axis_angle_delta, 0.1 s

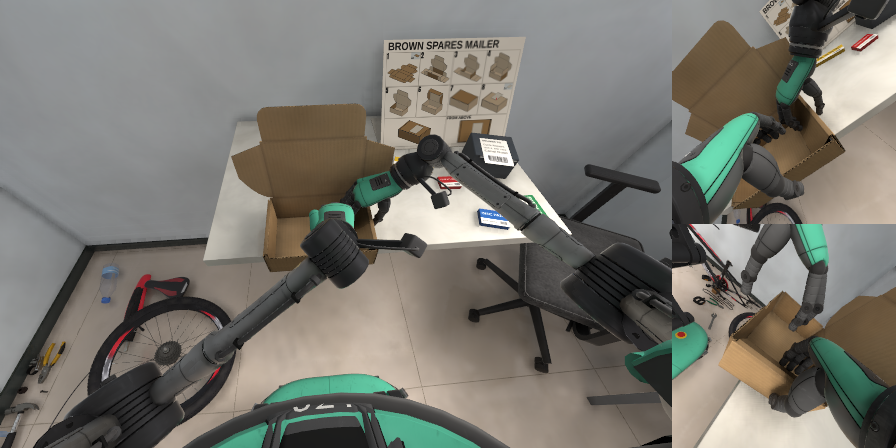R 482 -105 45, -1 14 -99, -7 99 14, 45, tips 15 17 124, 21 77 126, 4 76 125, -12 78 122, -27 79 110. L 395 -45 101, 13 -2 -99, -99 6 -14, 80, tips 15 0 124, 21 -94 126, 4 -94 125, -12 -95 122, -27 -94 107. Base. Head -5 48. Camera 118 -7 536, 59 -6 -80, -9 -100 1

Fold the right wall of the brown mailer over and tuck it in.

right position: 0.1 0.0 -0.1; gripper: 4.4; thumb: 0.0 0.0 0.0; index: 0.0 -0.2 -0.1; middle: 0.0 -0.1 0.0; little: 0.0 0.0 0.0
left position: -0.4 -5.2 -0.3; rotation: 0.19 -0.07 0.98 3.4; gripper: 8.0; thumb: 0.0 0.0 0.0; index: 0.0 0.0 0.0; middle: 0.0 0.0 0.1; ring: 0.0 0.1 0.0; little: 0.0 -0.1 0.0
base: 0.0 0.0 0.0
